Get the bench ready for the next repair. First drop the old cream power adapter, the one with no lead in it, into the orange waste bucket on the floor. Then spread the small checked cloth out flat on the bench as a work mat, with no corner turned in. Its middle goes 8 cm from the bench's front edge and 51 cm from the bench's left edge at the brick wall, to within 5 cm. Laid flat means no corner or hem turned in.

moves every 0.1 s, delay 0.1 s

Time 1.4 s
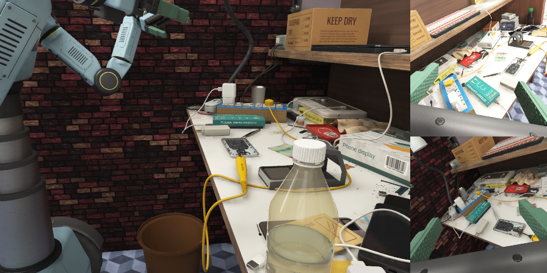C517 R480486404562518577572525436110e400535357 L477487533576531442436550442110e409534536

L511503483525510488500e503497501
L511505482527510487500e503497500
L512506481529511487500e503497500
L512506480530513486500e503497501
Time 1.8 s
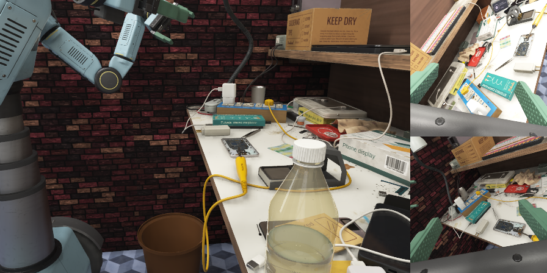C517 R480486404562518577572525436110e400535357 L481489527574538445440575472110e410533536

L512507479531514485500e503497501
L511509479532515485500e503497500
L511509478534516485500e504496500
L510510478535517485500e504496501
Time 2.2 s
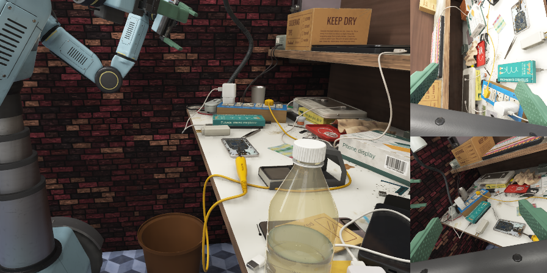C517 R480486404562518577572525436110e400535357 L486492518572548449458588523110e412532536

L510512478536519485500e503496501
L509513478536521485500e503497500
L509513478536521485500e503497500
L508515478538522485500e503497500
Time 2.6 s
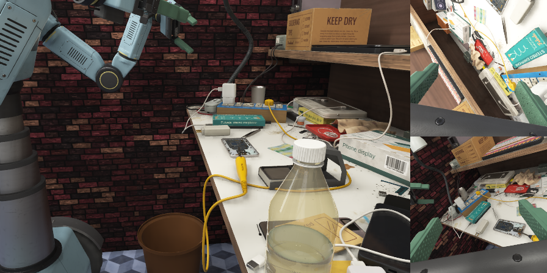C517 R480486404562518577572525436110e400535357 L490497508570557456492567574110e413530536

L507516479539523485500e502497501
L506516480538524486500e502497501
L506517481538525487500e502497500
L505518482539525488500e502497500
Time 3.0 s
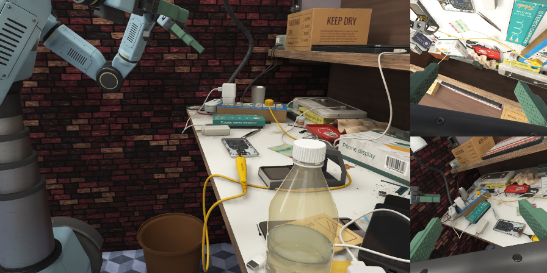C517 R480486404562518577572525436110e400535357 L494504499570564467532513594110e414529537

L504518483539525488500e502498501
L503519483539526489500e502498501
L503519485538526490500e502498501
L502518486538526491500e502498501
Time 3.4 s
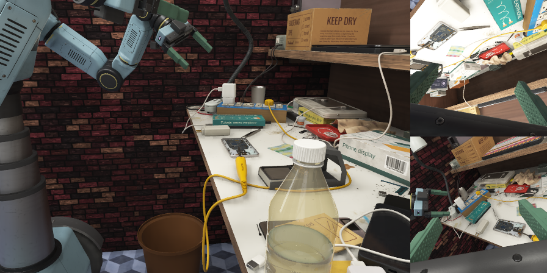C517 R480486403562518577572525436110e400535357 L496514491571568480563451560110e415527537

L502519487537525492500e502498500
L501518488536525493500e501498500
L500518490536524494500e501498501
L500518491535523494500e501498501
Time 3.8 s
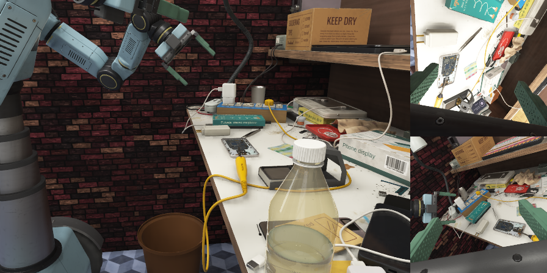C517 R480486403562518577572525436110e400535357 L496520486573568490569428507110e416527537

L500518491534523495500e501499501
L500516492532522496500e501499501
L499515494530520496500e501499501
L499515494529519497500e500499501
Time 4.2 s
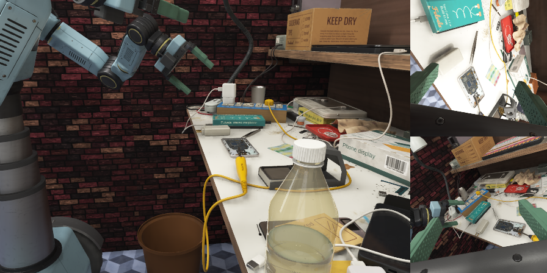C517 R480486404562518577572525436110e400535357 L496528483576566498556434449110e416526538

L499514495527518498500e500498501
L499513495526516498500e501498501
L498513496524515498500e501499501
L498511497521514498500e500500501
